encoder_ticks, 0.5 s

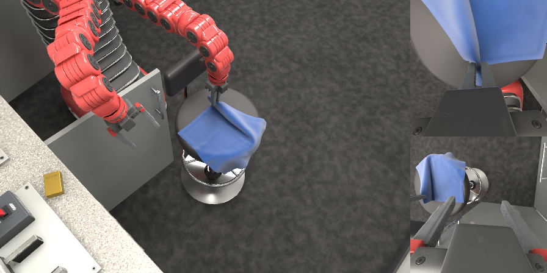R joints -25 36 28 4 7 -37 -17, 715 -250 880, 23 28 -93, -12 -94 -31, 80. L joints -38 28 21 2 4 -32 -6, 691 95 676, -2 0 -100, -4 -100 0, 9. Torso joints 474. Camera 1154 -474 1716, -32 36 -88, 72 69 2
1758,2455,2364,2094,2132,1623,1849,80,1619,2368,2283,2076,2090,1682,1984,9,474

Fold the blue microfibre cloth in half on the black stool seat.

1759,2455,2363,2094,2131,1623,1849,80,1624,2370,2277,2077,2085,1680,1991,8,474
